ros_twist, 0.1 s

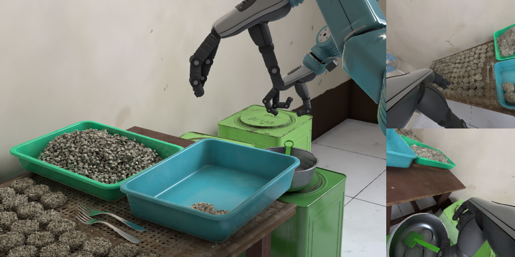R 327 -531 508, 5 13 -99, 93 -36 0, 29, tips 16 17 107, 16 77 108, 6 43 74. L 577 84 791, 0 0 -100, -100 0 0, 96, tips 15 12 123, 21 -106 124, 4 -106 125. Camera 756 968 1055, -12 -93 -35, -99 13 -2

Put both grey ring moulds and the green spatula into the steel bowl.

right_twist: {linear: {x: 0.000, y: 0.000, z: 0.000}, angular: {x: 0.00, y: 0.00, z: 0.00}}
right_gripper: {position: 0.029}
right_thumb: {thumb_x: 0.000, thumb_y: 0.000, thumb_z: 0.000}
right_index: {index_x: 0.000, index_y: 0.000, index_z: 0.000}
right_middle: {middle_x: 0.000, middle_y: 0.000, middle_z: 0.000}
left_twist: {linear: {x: 0.000, y: 0.000, z: 0.000}, angular: {x: 0.00, y: 0.00, z: 0.00}}
left_gripper: {position: 0.096}
left_thumb: {thumb_x: 0.000, thumb_y: 0.000, thumb_z: 0.000}
left_index: {index_x: 0.000, index_y: 0.000, index_z: 0.000}
left_middle: {middle_x: 0.000, middle_y: 0.000, middle_z: 0.000}
